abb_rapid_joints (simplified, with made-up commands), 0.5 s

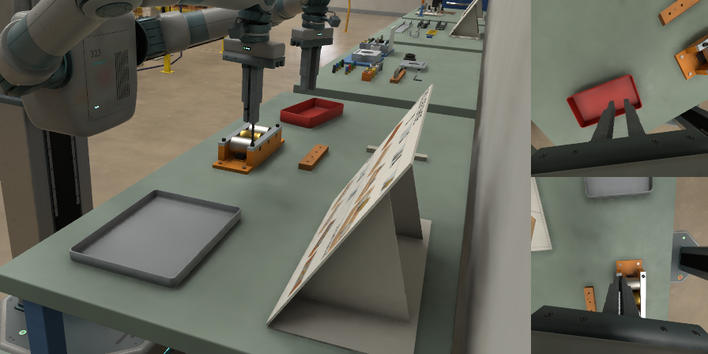R joints 121 24 -105 103 -63 82 -5, 547 -64 126, 0 1 -100, -98 19 0, 4. L joints 106 59 -87 107 -76 104 -154, 543 361 107, -1 0 -100, -41 -91 1, 22. Torso joints 545. Base. Camera 986 -1111 467, -33 86 -39, 93 38 5
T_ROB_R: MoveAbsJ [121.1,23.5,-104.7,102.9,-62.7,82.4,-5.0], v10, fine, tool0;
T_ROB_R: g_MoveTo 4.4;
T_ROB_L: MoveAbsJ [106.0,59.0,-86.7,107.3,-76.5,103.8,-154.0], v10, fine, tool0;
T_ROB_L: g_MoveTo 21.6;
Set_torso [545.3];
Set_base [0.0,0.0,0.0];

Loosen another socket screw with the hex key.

T_ROB_R: MoveAbsJ [120.0,23.7,-104.0,102.7,-63.6,82.9,-13.1], v10, fine, tool0;
T_ROB_R: g_MoveTo 0.0;
T_ROB_L: MoveAbsJ [106.1,59.0,-86.7,107.2,-76.5,103.8,-154.1], v10, fine, tool0;
